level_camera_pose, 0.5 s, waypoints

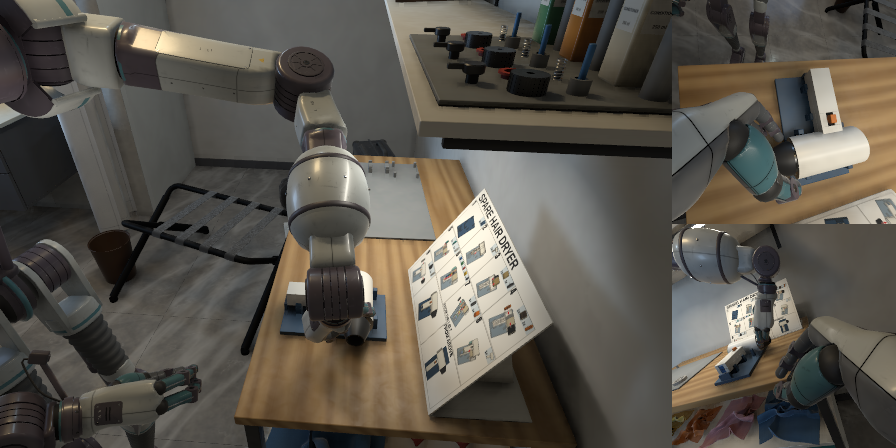R -271 662 480, 40 50 77, 92 -25 -32, 6, tips 22 45 153, 30 71 155, 6 71 154. L 41 646 602, 59 63 51, 75 -66 -4, 45, tips 21 -13 153, 21 -102 155, 9 -54 92. Base. Camera 728, 1 56 83, 100 -2 0
R432665370540550577592475468006t500500500i500500500m500500500 L510661401559563551575434496045t500500500i500500500m500500500 B500500500

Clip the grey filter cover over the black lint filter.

Rt500501499 L496644416560558555549419532049t500502500i500498500
